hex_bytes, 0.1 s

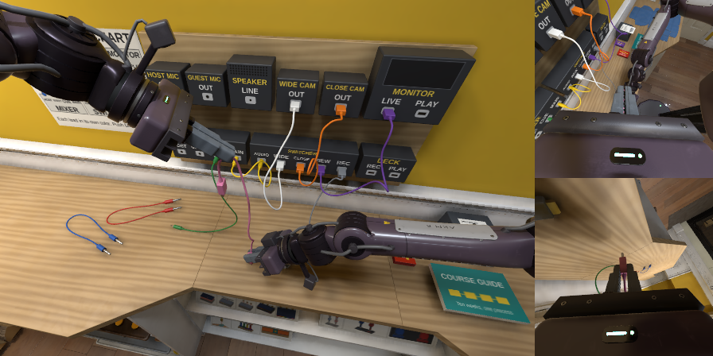R -43 570 293, -71 66 22, -50 -26 -82, 11. L -65 222 287, 74 67 10, 13 0 -99, 2. Base. Head -2 44. Camera 660, 0 70 72, 100 0 0

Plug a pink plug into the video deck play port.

80E7EE7DC8148027ECFFF7FD80380F800800800FFF800800800800800
